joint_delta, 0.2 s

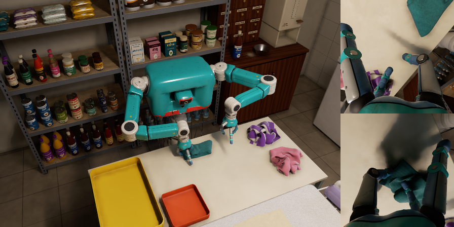R joints 69 36 -70 108 75 -86 -12, 394 -79 14, -1 8 -100, -9 99 8, 29, tips 0 -20 123, 92 0 112, 0 22 123, -93 0 111. L joints 82 59 -71 118 -87 87 -29, 399 190 115, 0 0 -100, -26 -97 0, 34, tips 0 24 123, 97 0 108, 0 -23 123, -95 0 110. Torso joints 406. Base. Camera 1488 -460 1307, -74 20 -64, 28 96 -2

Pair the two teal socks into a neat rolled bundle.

R500500500499500501500491t500505500i504500496m500495500r496500497 L500500500500500500500501t500500500i500500500m500500500r498500498 B500500500
